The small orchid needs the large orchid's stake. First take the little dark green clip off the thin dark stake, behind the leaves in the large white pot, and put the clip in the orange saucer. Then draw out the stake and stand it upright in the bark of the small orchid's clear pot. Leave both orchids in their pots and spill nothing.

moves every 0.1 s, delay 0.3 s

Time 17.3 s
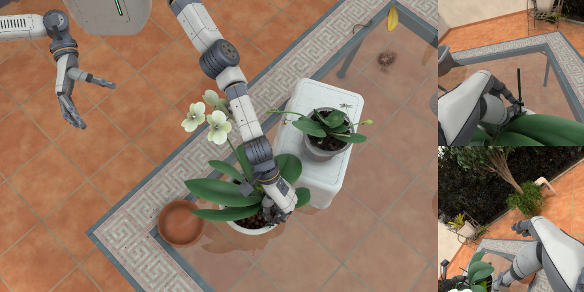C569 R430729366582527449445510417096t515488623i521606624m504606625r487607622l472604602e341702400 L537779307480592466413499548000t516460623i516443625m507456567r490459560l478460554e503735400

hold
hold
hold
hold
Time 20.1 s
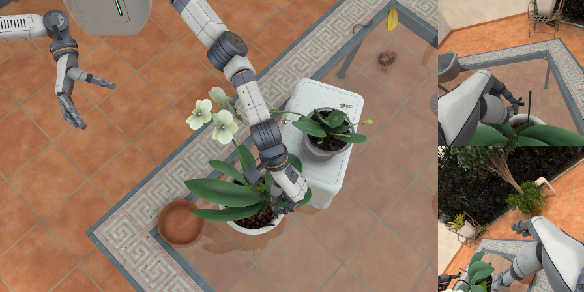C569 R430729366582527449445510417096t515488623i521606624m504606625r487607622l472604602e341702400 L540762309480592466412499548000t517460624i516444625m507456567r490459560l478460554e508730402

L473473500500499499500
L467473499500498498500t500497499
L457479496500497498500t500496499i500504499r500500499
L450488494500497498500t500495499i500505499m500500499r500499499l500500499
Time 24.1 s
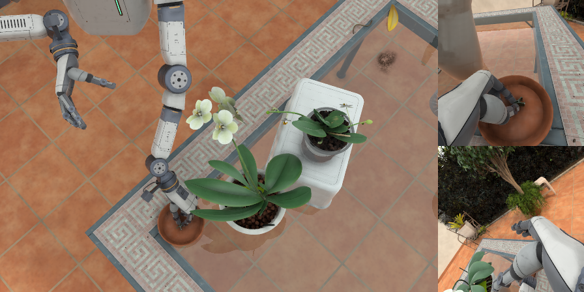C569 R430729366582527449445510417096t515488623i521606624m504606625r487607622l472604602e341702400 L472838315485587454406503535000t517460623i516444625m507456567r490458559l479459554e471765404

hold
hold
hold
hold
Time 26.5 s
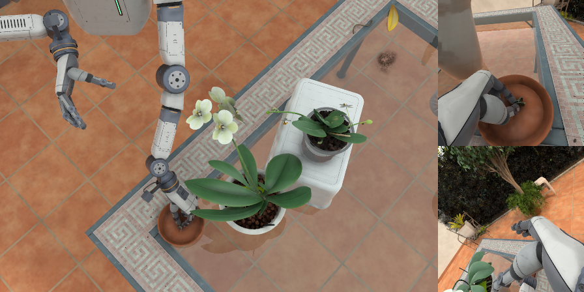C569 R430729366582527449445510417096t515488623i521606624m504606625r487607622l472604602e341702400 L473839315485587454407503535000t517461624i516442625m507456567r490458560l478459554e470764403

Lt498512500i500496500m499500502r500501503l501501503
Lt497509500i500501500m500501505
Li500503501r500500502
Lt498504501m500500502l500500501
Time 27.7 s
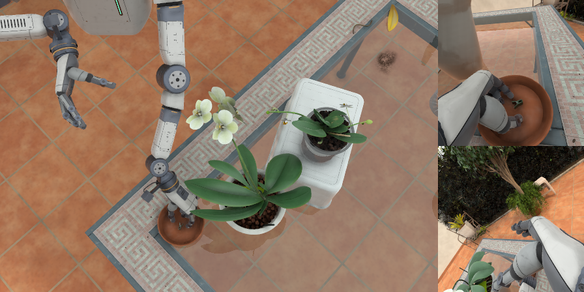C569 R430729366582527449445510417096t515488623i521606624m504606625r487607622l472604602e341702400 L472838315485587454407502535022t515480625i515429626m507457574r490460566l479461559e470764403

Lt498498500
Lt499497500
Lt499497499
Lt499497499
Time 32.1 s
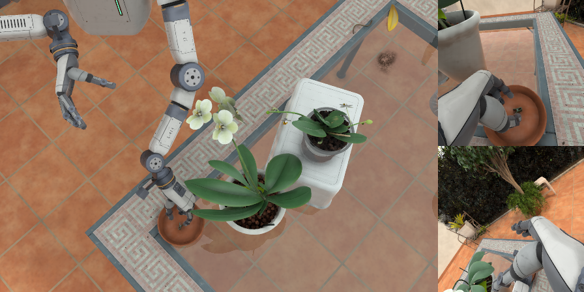C569 R430729366582527449445510417096t515488623i521606624m504606625r487607622l472604602e341702400 L471824314486588454406503534019t514477624i515429626m507457574r490459566l479461559e481763404

L481448491502497498500
L484447491502497497500
L492447490503498497500
L500447490504500498500e492467486
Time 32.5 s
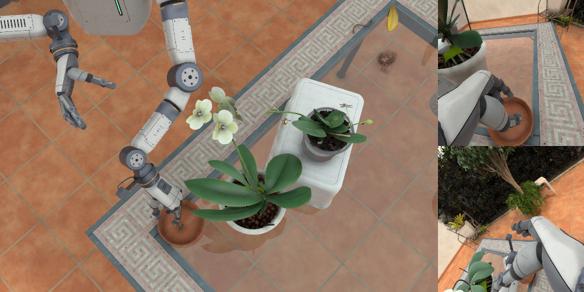C569 R430729366582527449445510417096t515488623i521606624m504606625r487607622l472604602e341702400 L464802310491589456404505529019t515477624i515429626m507457574r490459566l479461559e478755398

L509447491504502498500
L516448492505503498500
L521449492505504498500
L523450491505505498500
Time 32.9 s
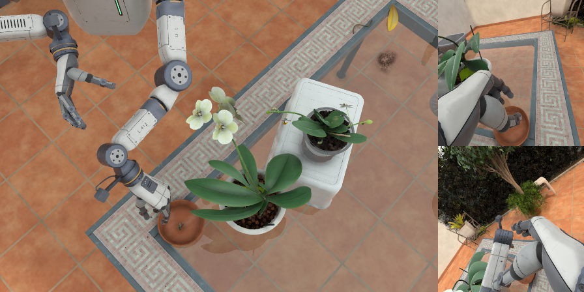C569 R430729366582527449445510417096t515488623i521606624m504606625r487607622l472604602e341702400 L460779306496591459404508527019t515477624i515429626m507457574r490459566l479461559e473743392

L527453492504504498500
L531457494502504499500
L540467497500504502500
L549480499497503505500
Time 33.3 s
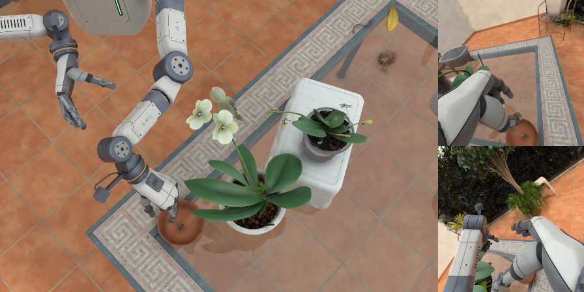C569 R430729366582527449445510417096t515488623i521606624m504606625r487607622l472604602e341702400 L469757303496594467406508533019t515477624i515429626m507457574r490459566l479461559e474729389

L555493502494502507500e548508512
L557501504492502508500e551513516
L557504505492502509500
L556504504492502509500
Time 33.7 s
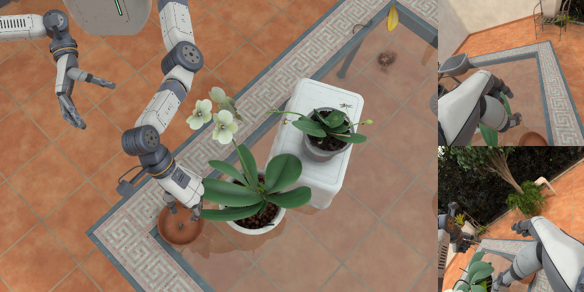C569 R430729366582527449445510417096t515488623i521606624m504606625r487607622l472604602e341702400 L488742302491594466408504538019t515477624i515429626m507457574r490459566l479461559e489723392

L557504504492502509500
L556505505493502509500
L552509504493501508500
L546514503494501507500
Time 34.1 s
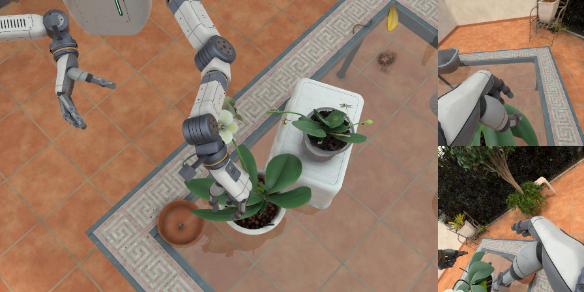C569 R430729366582527449445510417096t515488623i521606624m504606625r487607622l472604602e341702400 L509743304479588458409498541019t515477624i515429626m507457574r490459566l479461559e502728398

L535520502495501505500
L525525500496500503500
L516524499498500502500
L510521499499500502500
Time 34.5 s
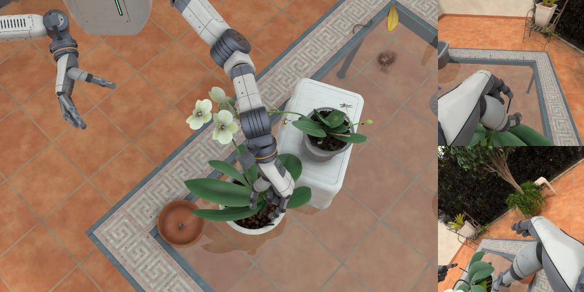C569 R430729366582527449445510417096t515488623i521606624m504606625r487607622l472604602e341702400 L531747306467580450411491544019t515477624i515429626m507457574r490459566l479461559e510729404

L505513500
L502505500
hold
hold
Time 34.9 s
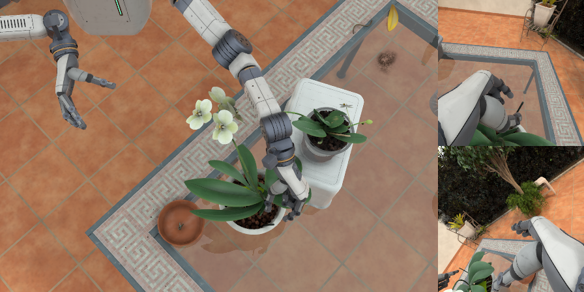C569 R430729366582527449445510417096t515488623i521606624m504606625r487607622l472604602e341702400 L539757306464577447411489545019t515477624i515429626m507457574r490459566l479461559e511732405

hold
hold
hold
hold
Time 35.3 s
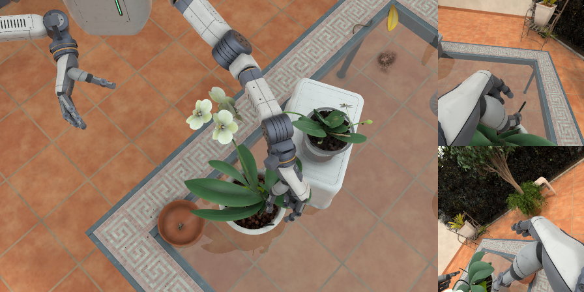C569 R430729366582527449445510417096t515488623i521606624m504606625r487607622l472604602e341702400 L540758306464577447411489545019t515477624i515429626m507457574r490459566l479461559e511732405

hold
hold
hold
hold
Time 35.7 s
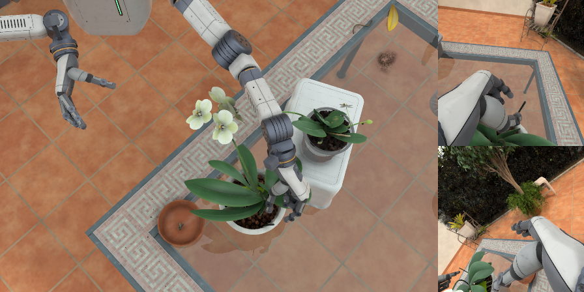C569 R430729366582527449445510417096t515488623i521606624m504606625r487607622l472604602e341702400 L540758306464577447411489545019t515477624i515429626m507457574r490459566l479461559e511732405

hold
L498505497t500498500i500504500
L496510494t500495500i500506500
L495513493
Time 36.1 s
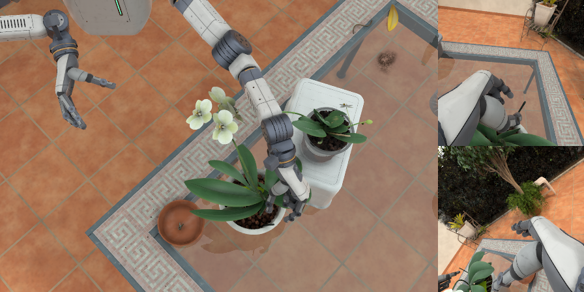C569 R430729366582527449445510417096t515488623i521606624m504606625r487607622l472604602e341702400 L540758306464577447411489545019t515477624i515429626m507457574r490459566l479461559e511732405

L495513493t501497500i501504499
L495512493t501493499i501508498m500499498r500500498l500500498
L496510495500499499500t500499500i499500500m499499501r500501500l501500500
L498506497l500500501
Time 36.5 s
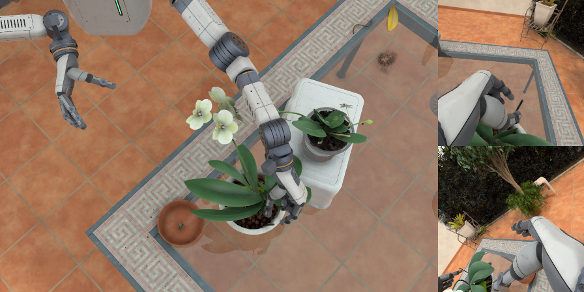C569 R430729366582527449445510417096t515488623i521606624m504606625r487607622l472604602e341702400 L538762304464577447411489545012t515473624i515434626m507457574r490459566l479461559e509733403

Li500496501r500500501l500500501
L500500500i500499500
hold
hold
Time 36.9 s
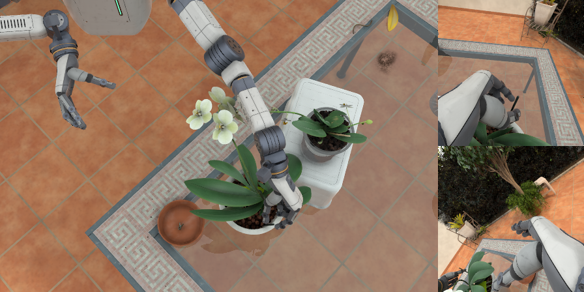C569 R430729366582527449445510417096t515488623i521606624m504606625r487607622l472604602e341702400 L537766301465577447411489544009t515470624i515437625m506456574r490460566l479461559e506733401

hold
hold
hold
hold
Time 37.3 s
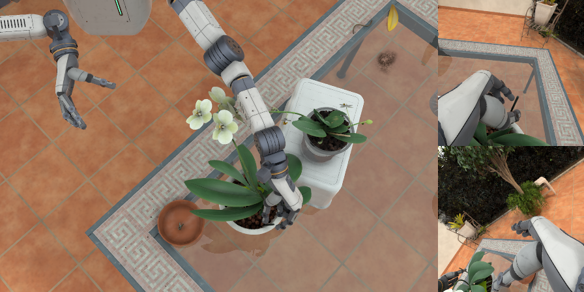C569 R430729366582527449445510417096t515488623i521606624m504606625r487607622l472604602e341702400 L537766301465577447411490544010t515471624i515436625m506456575r490460566l479461560e506733401

hold
hold
hold
hold
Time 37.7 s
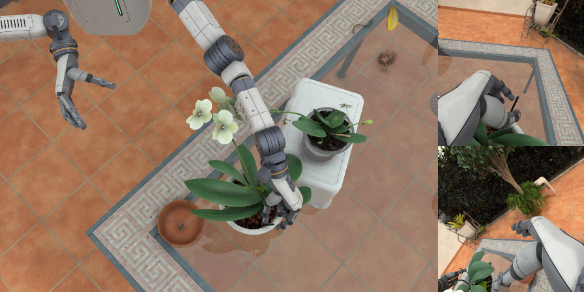C569 R430729366582527449445510417096t515488623i521606624m504606625r487607622l472604602e341702400 L537766301465577447411490544010t515471624i515436625m506456575r490460566l479461560e506733401

L500500499t500495500i500504500
hold
L499500499t500495500i500505500
Lt500496500i500505500
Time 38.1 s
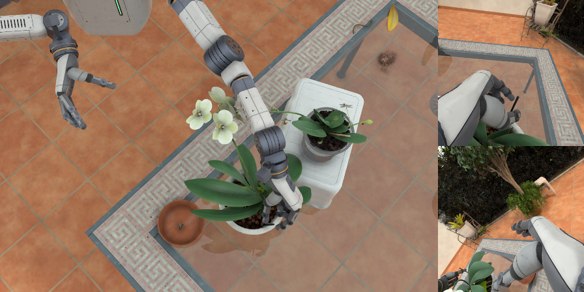C569 R430729366582527449445510417096t515488623i521606624m504606625r487607622l472604602e341702400 L537766301465577447411490544010t515471624i515436625m506456575r490460566l479461560e506733401

Lt500496500i501505500
Lt500496500i501505500
Lt500496500i501505500
Lt500495500i501505500
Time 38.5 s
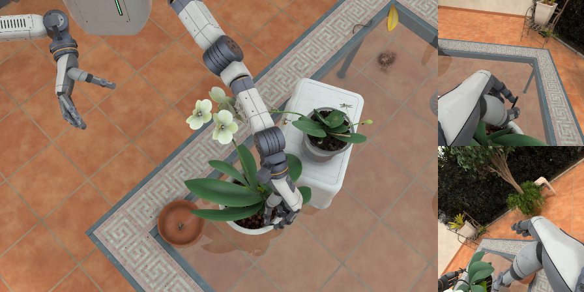C569 R430729366582527449445510417096t515488623i521606624m504606625r487607622l472604602e341702400 L537766301465577447411490544002t515465624i516441626m506456575r490460566l479461560e505732401

Lt500497499i500504499m500501499
Lt501493497i501508497m501500497r500500497l500500498
Lt501491496i501509496l501500497
Lt501489497i501510497m500500497r500500497
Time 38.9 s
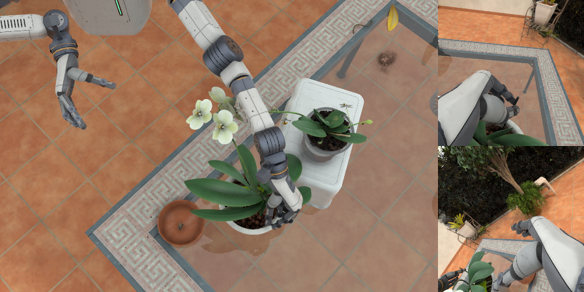C569 R430729366582527449445510417096t515488623i521606624m504606625r487607622l472604602e341702400 L537766301465577447411490544000t515462625i517445626m506456575r490460566l479461560e505732401

Lm500500497r500500497l501499497
Lm500500497r500500497
Li502510496m500500497r500500497l500500498
Lm500500497r500500497l500500498
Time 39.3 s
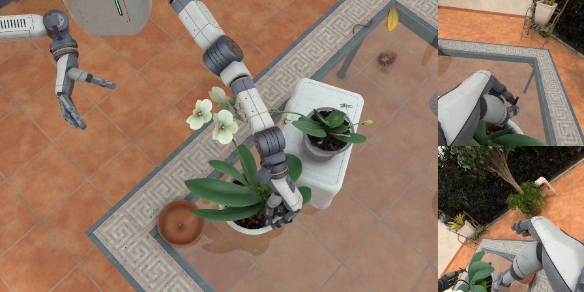C569 R430729366582527449445510417096t515488623i521606624m504606625r487607622l472604602e341702400 L537766301465577447411490544000t515461624i516446626m506456571r490460563l479461557e505732401

hold
Lm500500497r500499497l500499498
hold
Lm500500497l500499498
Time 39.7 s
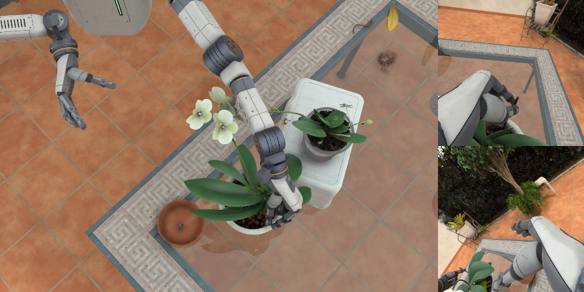C569 R430729366582527449445510417096t515488623i521606624m504606625r487607622l472604602e341702400 L537766301465577447411490544000t515461625i517447626m506456567r490460560l479460554e505732401

Lm500499498r499499499l500499499
hold
hold
Lt502491497r500498499
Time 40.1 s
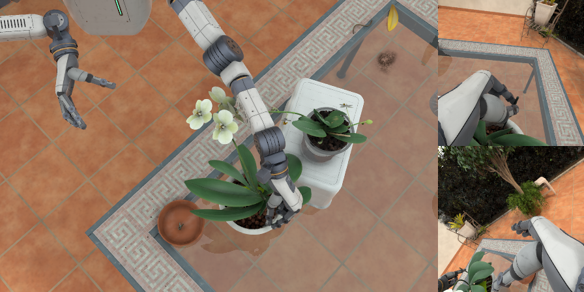C569 R430729366582527449445510417096t515488623i521606624m504606625r487607622l472604602e341702400 L537766301465577447411490544000t515461625i517446626m506456564r490459557l479459552e505732401

hold
hold
hold
hold
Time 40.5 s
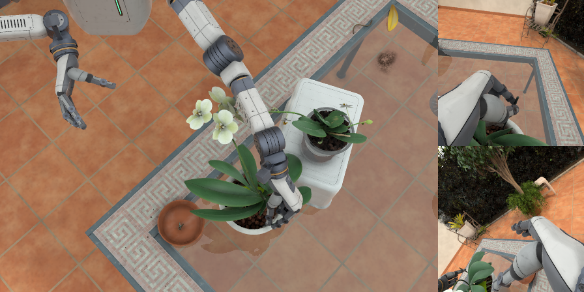C569 R430729366582527449445510417096t515488623i521606624m504606625r487607622l472604602e341702400 L537766301465577447411490544000t515461625i517446626m506455563r490458556l478458551e505732401

hold
hold
hold
hold
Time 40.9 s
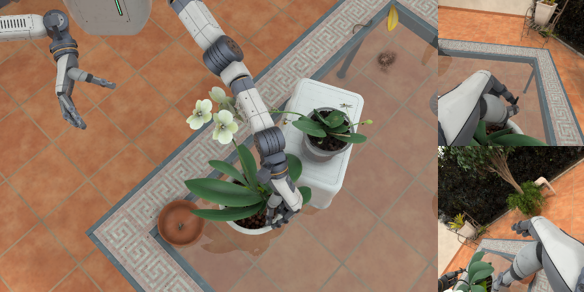C569 R430729366582527449445510417096t515488623i521606624m504606625r487607622l472604602e341702400 L537766301465577447411490544000t515461625i517446626m506455563r490457556l478458551e505732401

hold
hold
hold
hold
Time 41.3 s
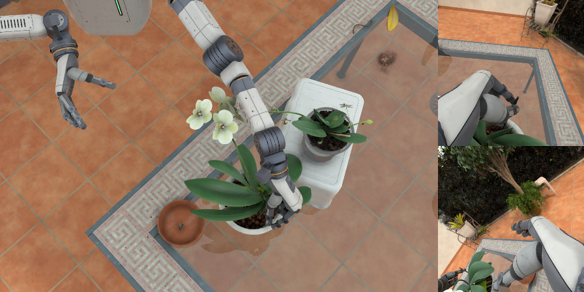C569 R430729366582527449445510417096t515488623i521606624m504606625r487607622l472604602e341702400 L537766301465577447411490544000t515461625i517446626m506455563r490457556l478458551e505732401

hold
hold
hold
hold
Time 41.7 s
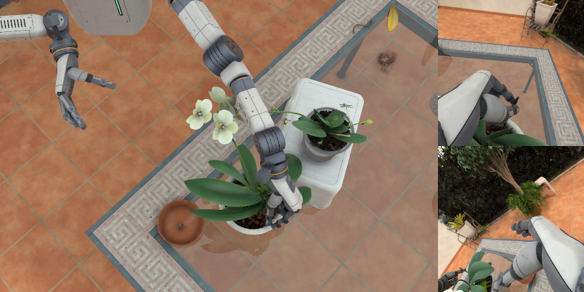C569 R430729366582527449445510417096t515488623i521606624m504606625r487607622l472604602e341702400 L537766301465577447411490544000t515461625i517446626m506455563r490457556l478458551e505732401

hold
hold
hold
hold
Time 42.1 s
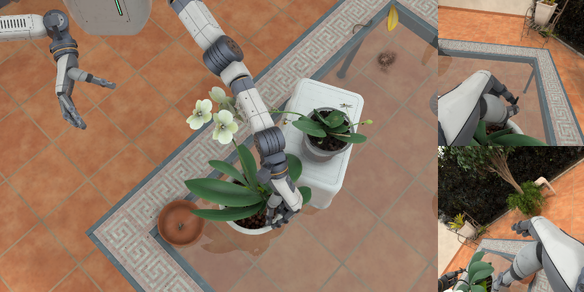C569 R430729366582527449445510417096t515488623i521606624m504606625r487607622l472604602e341702400 L537766301465577447411490544000t515461625i517446626m506455563r490457556l478458551e505732401

hold
hold
hold
hold
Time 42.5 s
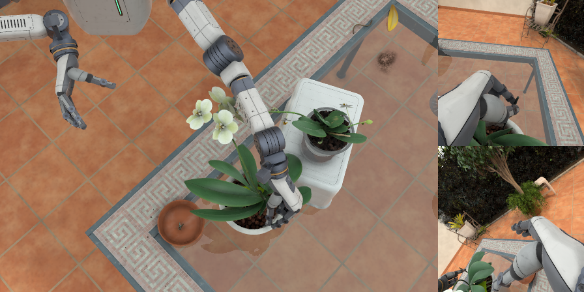C569 R430729366582527449445510417096t515488623i521606624m504606625r487607622l472604602e341702400 L537766301465577447411490544000t515461625i517446626m506455563r490457556l478458551e505732401

hold
hold
hold
hold
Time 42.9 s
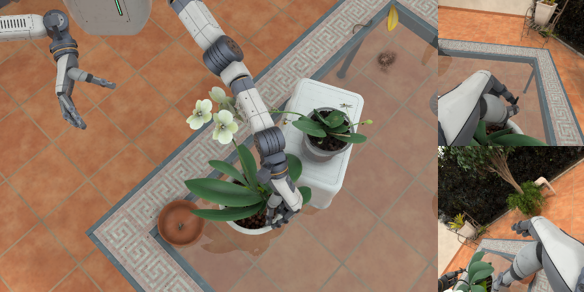C569 R430729366582527449445510417096t515488623i521606624m504606625r487607622l472604602e341702400 L537766301465577447411490544000t515461625i517446626m506455563r490457556l478458551e505732401

hold
hold
hold
hold
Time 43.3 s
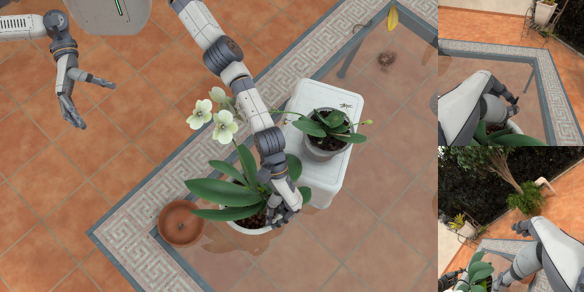C569 R430729366582527449445510417096t515488623i521606624m504606625r487607622l472604602e341702400 L537766301465577447411490544000t515461625i517446626m506455563r490457556l478458551e505732401

hold
hold
hold
hold
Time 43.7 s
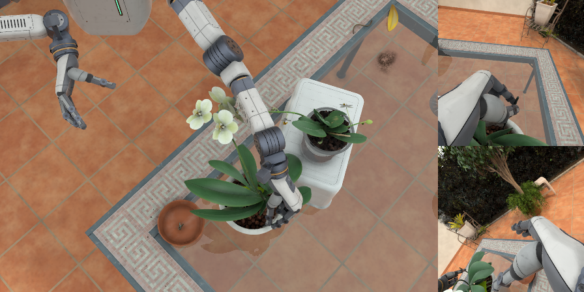C569 R430729366582527449445510417096t515488623i521606624m504606625r487607622l472604602e341702400 L537766301465577447411490544000t515461625i517446626m506455563r490457556l478458551e505732401

hold
Lt503490497i501509497
hold
hold
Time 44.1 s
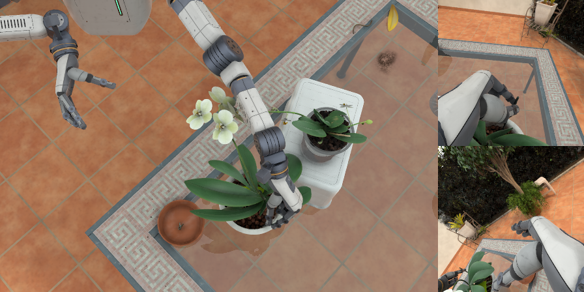C569 R430729366582527449445510417096t515488623i521606624m504606625r487607622l472604602e341702400 L537766301465577447411490544000t515461625i517446626m506455563r490457556l478458551e505732401

hold
hold
hold
hold
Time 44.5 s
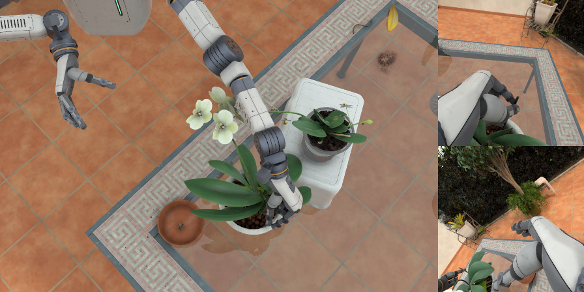C569 R430729366582527449445510417096t515488623i521606624m504606625r487607622l472604602e341702400 L537766301465577447411490544000t516460625i516446626m506455563r490457556l478458551e505732401

hold
hold
hold
L500498500
